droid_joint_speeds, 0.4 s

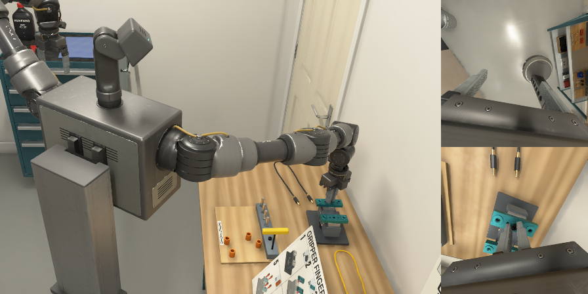R joints 81 40 -100 37 -75 8 26, 597 -537 115, 0 0 -100, 89 -46 0, 12. L joints 1 137 -7 116 -60 38 124, 346 530 445, 0 0 -100, 0 -100 0, 110. Torso joints 927. Base. Camera -740 -729 1201, 74 37 -57, 48 -87 6

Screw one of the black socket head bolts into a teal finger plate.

[0.02, 0.01, -0.06, 0.04, 0.02, 0.04, 2.11, 1.00, 0.00, 0.00, 0.00, -0.01, 0.00, 0.01, 0.00, 0.00, -0.002, 0.000, 0.000, 0.000]
